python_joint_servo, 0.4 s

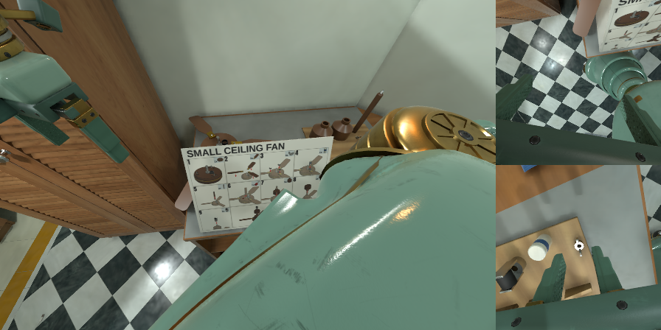R joints 103 141 -122 69 115 -74 87, -113 -711 867, 0 0 -100, -67 74 0, 34. L joints 120 12 -89 92 153 -117 58, 404 -4 1208, 0 0 -100, -89 -46 0, 110. Torso joints 369. Base. Head -46 54. Camera 105 -52 1396, 40 -42 -81, -72 -70 0
right.servo_j([1.798, 2.456, -2.123, 1.201, 2.009, -1.297, 1.522])
right.gripper.move(0.034)
left.servo_j([2.097, 0.203, -1.549, 1.611, 2.678, -2.037, 1.015])
left.gripper.move(0.110)
torso.move(0.369)
base.move(0.000, 0.000, 0.000)
head.move(-0.800, 0.950)

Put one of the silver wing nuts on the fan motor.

right.servo_j([1.837, 2.450, -2.159, 1.175, 1.987, -1.273, 1.508])
left.servo_j([2.097, 0.201, -1.550, 1.610, 2.678, -2.037, 1.015])
